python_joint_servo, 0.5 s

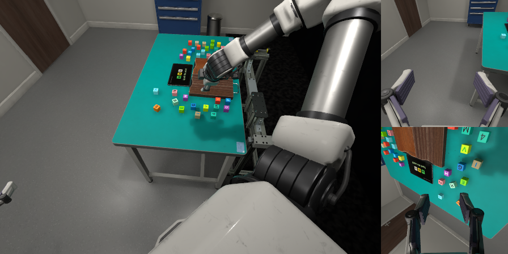R joints 154 49 127 51 42 -152, 521 -463 278, 55 -25 -80, -63 50 -59, 52. L joints 131 43 128 131 -54 -28, 571 300 275, 86 -41 -29, -46 -88 -10, 96. Torso joints 700. Camera 111 -46 753, 45 -37 -81, -64 -77 0
right.servo_j([2.681, 0.854, 2.223, 0.888, 0.731, -2.649])
right.gripper.move(0.052)
left.servo_j([2.295, 0.747, 2.237, 2.287, -0.942, -0.492])
left.gripper.move(0.096)
torso.move(0.700)

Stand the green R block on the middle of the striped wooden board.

right.servo_j([2.585, 0.790, 2.121, 0.486, 0.526, -2.604])
left.servo_j([2.295, 0.749, 2.237, 2.285, -0.941, -0.492])
